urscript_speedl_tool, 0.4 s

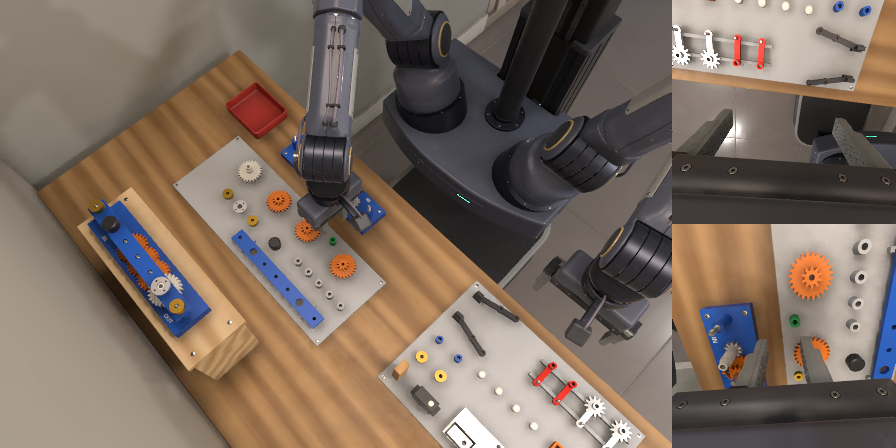R -47 924 417, 0 100 0, -74 0 -67, 35. L 324 821 214, 0 100 0, -70 0 71, 110. Base. Camera 990, -4 91 41, 100 4 0

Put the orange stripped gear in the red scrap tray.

speedl(in_tool([-0.088, -0.111, -0.034, -0.01, 0.00, 0.00]), a=5) # right
rq_move(109) # right
speedl(in_tool([0.000, 0.000, 0.000, 0.00, 0.00, 0.00]), a=5) # left
rq_move(0) # left
set_base([0.000, 0.000, 0.000])
